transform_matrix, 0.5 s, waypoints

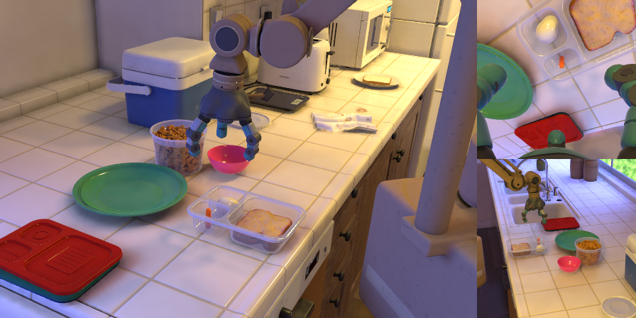R 317 447 194, 4 4 -100, -97 26 -3, 102, tips 0 -62 120, 53 31 120, -53 31 120. Camera -606 720 602, 86 -29 -42, -30 -95 4
matrix: -0.255 -0.966 0.045 0.317 -0.966 0.256 0.043 0.447 -0.053 -0.032 -0.998 0.194; gripper: 0.102; thumb: 0.000 -0.062 0.120; index: 0.053 0.031 0.120; middle: -0.053 0.031 0.120

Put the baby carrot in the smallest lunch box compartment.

matrix: -0.256 -0.967 0.004 0.319 -0.967 0.256 -0.001 0.441 0.000 -0.004 -1.000 0.219; gripper: 0.133; thumb: 0.000 -0.079 0.120; index: 0.069 0.040 0.120; middle: -0.069 0.040 0.120
